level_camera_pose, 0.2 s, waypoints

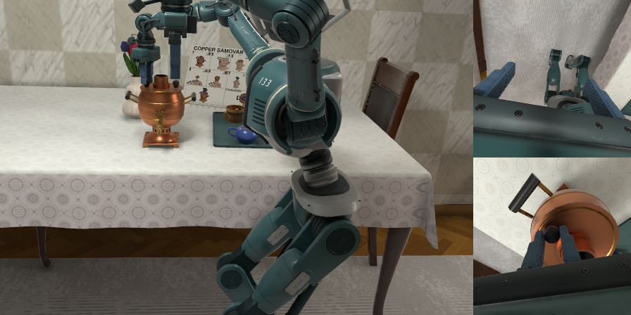R -312 441 1854, 0 100 0, 48 0 88, 25. L -124 235 1122, 0 100 0, -10 0 100, 110. Base. Camera 1466, 2 37 93, 100 -5 0
R422610714500600500548500588025 L469559531500600500490500600110 B500500500

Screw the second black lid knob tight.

R422611714500600500548500588022
